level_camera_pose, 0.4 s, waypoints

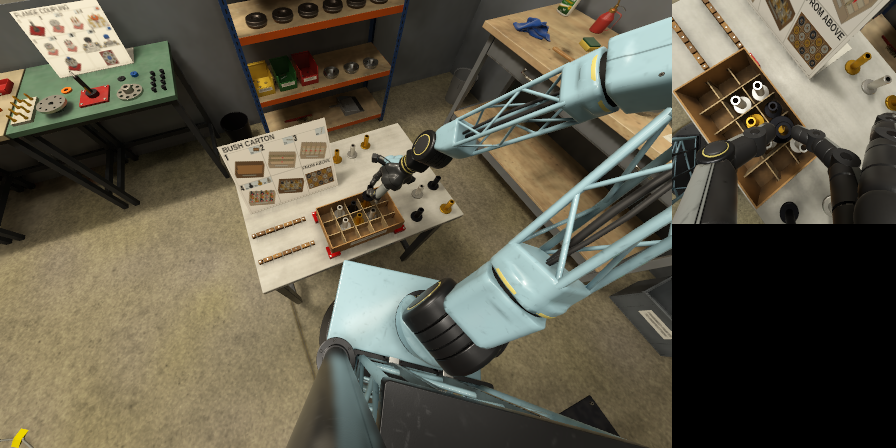R 138 698 484, -43 88 19, 31 -6 95, 18, tips 0 -22 175, 30 120 161, 0 19 177, -30 127 155. Base. Head 13 65. Camera 887, 0 90 43, 100 0 0
R534674371457588519531494595018t500500500i500500500m500500500r500500500 B500500500 E500500

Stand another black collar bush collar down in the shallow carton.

R498677359458588522537495593003t500510496i500504496m500483493
